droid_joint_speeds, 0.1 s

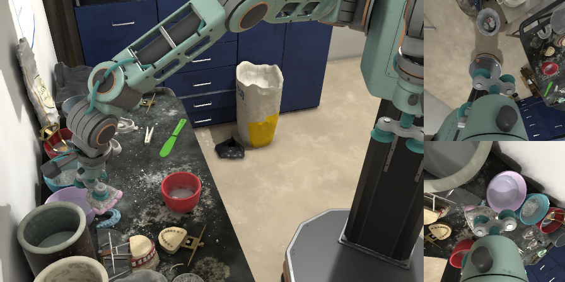R joints 111 12 -33 65 -18 -42 -10, 622 -550 114, 0 -25 -97, 1 -97 25, 0. L joints 145 -8 49 80 48 -62 1, 518 -21 372, 0 0 -100, 0 -100 0, 40. Torso joints 679. Camera 1064 -10 761, -68 -39 -63, -49 87 -1

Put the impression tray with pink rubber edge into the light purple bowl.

[-0.35, 0.29, -0.09, -0.74, 0.11, -0.22, -0.07, 1.00, 0.00, 0.02, 0.00, 0.02, 0.00, 0.01, 0.00, 0.00, 0.000]
